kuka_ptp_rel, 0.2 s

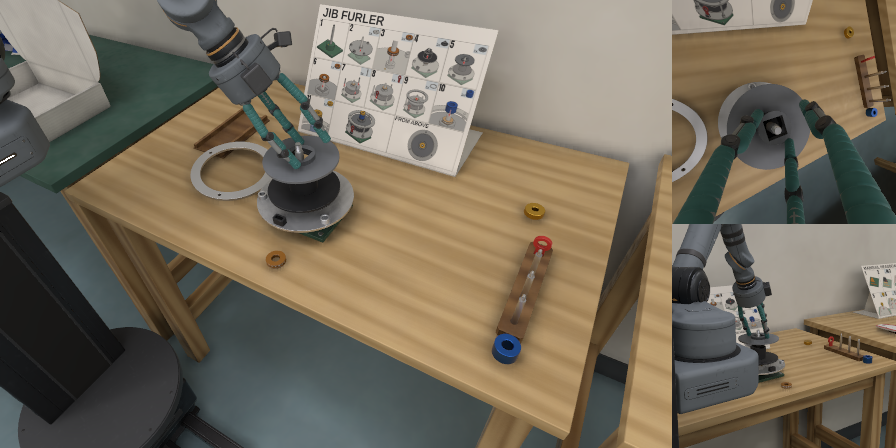R joints -80 43 36 109 -30 9 123, 500 437 169, 42 23 -88, 77 42 48, 66. Torso joints 810. Base. Camera 921 -99 631, -40 59 -70, 86 51 -6

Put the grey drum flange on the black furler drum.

PTP_REL {A1 -0.33, A2 0.33, A3 0.59, A4 -0.51, A5 -0.43, A6 -0.03, A7 0.43}
GRIP(63.1)
